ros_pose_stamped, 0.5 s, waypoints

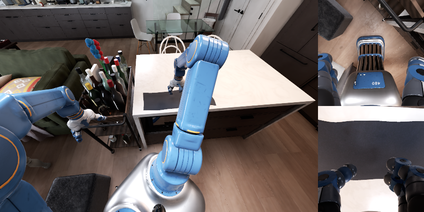R 297 -586 119, 0 0 -100, 71 70 0, 45, tips 0 -34 116, 15 33 117, -15 33 117. L 447 -25 195, 0 0 -100, 0 -100 0, 115, tips 0 72 116, 15 -71 117, -15 -71 117. Camera 28 -58 684, 39 -47 -79, -77 -64 0
right_pose: {position: {x: 0.2970, y: -0.5864, z: 0.1192}, orientation: {x: -0.386, y: -0.923, z: 0.001, w: 0.001}}
right_gripper: {position: 0.0451}
right_thumb: {thumb_x: 0.0000, thumb_y: -0.0345, thumb_z: 0.1159}
right_index: {index_x: 0.0153, index_y: 0.0331, index_z: 0.1171}
right_middle: {middle_x: -0.0154, middle_y: 0.0334, middle_z: 0.1173}
left_pose: {position: {x: 0.4468, y: -0.0254, z: 0.1949}, orientation: {x: -1.000, y: 0.000, z: 0.000, w: 0.000}}
left_gripper: {position: 0.1146}
left_thumb: {thumb_x: 0.0000, thumb_y: 0.0720, thumb_z: 0.1156}
left_index: {index_x: 0.0152, index_y: -0.0706, index_z: 0.1173}
left_middle: {middle_x: -0.0152, middle_y: -0.0706, middle_z: 0.1173}

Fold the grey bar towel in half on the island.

right_pose: {position: {x: 0.4561, y: -0.4593, z: 0.1004}, orientation: {x: -0.390, y: -0.921, z: 0.001, w: 0.001}}
right_gripper: {position: 0.0458}
right_thumb: {thumb_x: 0.0000, thumb_y: -0.0349, thumb_z: 0.1160}
right_index: {index_x: 0.0153, index_y: 0.0336, index_z: 0.1172}
right_middle: {middle_x: -0.0154, middle_y: 0.0338, middle_z: 0.1174}
left_pose: {position: {x: 0.4470, y: -0.0254, z: 0.1948}, orientation: {x: -1.000, y: 0.000, z: 0.000, w: 0.000}}
